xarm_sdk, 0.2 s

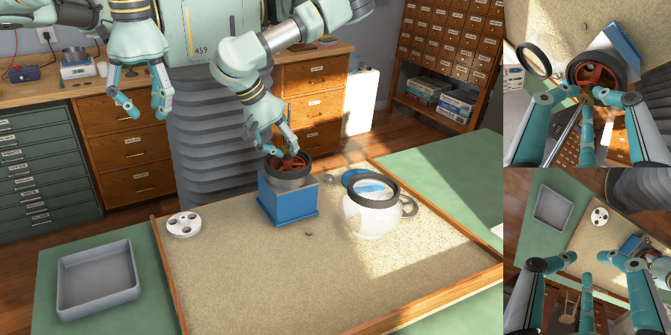R 498 -223 1137, 0 0 -100, -5 100 0, 36, tips 0 -26 147, 22 13 147, -22 13 147. L 454 61 968, 10 46 -88, -20 -86 -47, 23, tips 0 17 146, 17 -10 146, -18 -9 146. Base. Camera 1120 -247 1393, -80 26 -55, 33 94 -3
right.set_servo_cartesian([498.1, -223.2, 1136.7, -180.0, -0.1, -176.9])
right.set_gripper_position(213)
right.move_thumb(0.0, -26.2, 146.7)
right.move_index(22.3, 12.7, 146.6)
right.move_middle(-22.3, 12.8, 146.6)
left.set_servo_cartesian([454.2, 60.9, 967.8, -151.8, 0.3, -13.0])
left.set_gripper_position(136)
left.move_thumb(0.0, 17.4, 145.8)
left.move_index(17.5, -10.4, 146.4)
left.move_middle(-18.0, -9.5, 145.8)
base.move(0.0, 0.0, 0.0)

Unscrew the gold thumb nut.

right.set_servo_cartesian([498.1, -223.2, 1136.6, -180.0, -0.1, -176.9])
right.set_gripper_position(215)
right.move_index(22.7, 12.8, 146.7)
right.move_middle(-22.6, 12.9, 146.7)
left.set_servo_cartesian([457.6, 58.9, 969.7, -152.1, 0.1, 16.0])
left.set_gripper_position(47)
left.move_thumb(0.0, 5.6, 140.4)
left.move_index(-1.0, -0.2, 136.5)
left.move_middle(0.0, -1.5, 136.8)
base.move(0.2, -0.2, 0.0)
